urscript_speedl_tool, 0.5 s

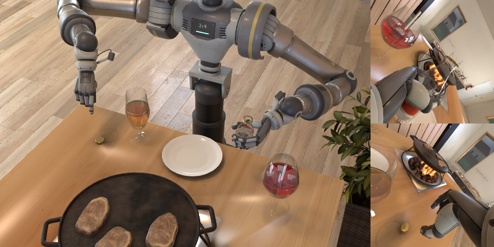R -302 907 1173, 0 100 0, 1 0 -100, 29, tips 12 11 104, 13 68 105, 5 36 62, -8 34 56, -18 33 50. L 146 893 1023, -100 1 3, 3 -32 95, 14, tips 14 -24 102, 18 -54 103, 4 -47 102, -10 -52 101, -23 -66 91. Camera 1069, 0 64 77, 100 0 0

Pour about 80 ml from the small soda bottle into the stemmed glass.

speedl(in_tool([0.000, 0.000, 0.000, 0.00, 0.00, 0.00]), a=5) # right
rq_move(164) # right
set_thumb([0.000, 0.000, 0.000]) # right
set_index([0.000, 0.000, 0.000]) # right
set_middle([0.000, 0.000, 0.000]) # right
set_ring([0.000, 0.000, 0.000]) # right
set_little([0.000, 0.000, 0.000]) # right
speedl(in_tool([0.066, -0.052, -0.142, 0.04, 0.02, -0.56]), a=5) # left
rq_move(253) # left
set_thumb([0.000, 0.000, 0.000]) # left
set_index([0.000, 0.000, 0.000]) # left
set_middle([0.000, 0.000, 0.000]) # left
set_ring([0.000, 0.000, 0.000]) # left
set_little([0.000, 0.000, 0.000]) # left
